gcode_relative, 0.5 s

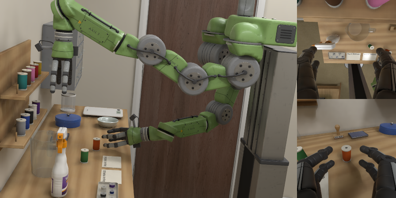R 510 -137 62, 93 -25 -26, -26 -96 0, 59, tips 18 -38 147, 18 38 146, -18 38 146, -18 -38 146. L 681 198 345, 0 0 -100, 0 -100 0, 126, tips 18 74 147, 18 -74 147, -18 -74 147, -18 74 147. Camera 513 1652 645, -9 -97 -22, -99 7 9

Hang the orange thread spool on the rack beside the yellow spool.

T1 G91 G1 X8.7 Y-2.1 Z-8.8 A0.0 B0.0 C0.0 S46.1
T1 M100 (thumb) 0.0 7.0 -0.2
T1 M100 (index) 0.0 -7.3 0.0
T1 M100 (middle) 0.0 -7.4 0.0
T1 M100 (ring) 0.0 7.4 0.0
